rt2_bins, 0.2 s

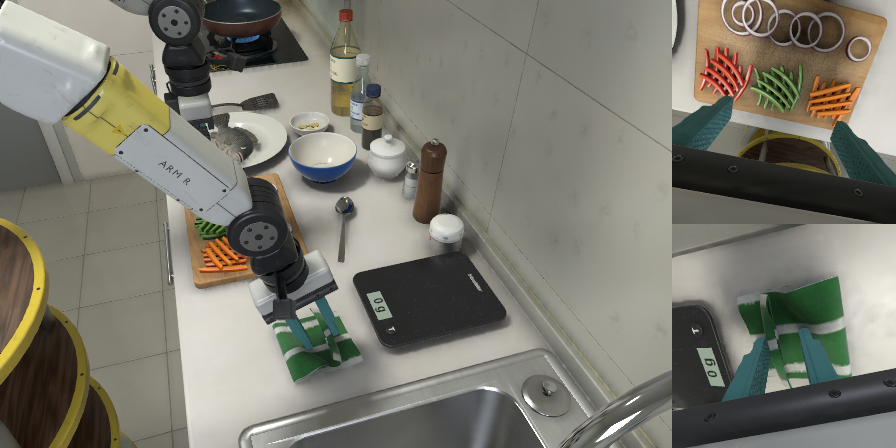R 692 -174 849, 29 2 -96, -95 -7 -29, 34. L 574 139 985, 0 0 -100, 0 -100 0, 110. Camera 568 -696 1505, 22 74 -63, 96 -29 -1

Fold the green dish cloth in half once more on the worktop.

0 134 129 128 129 120 128 176 128 128 128 128 128 128 0
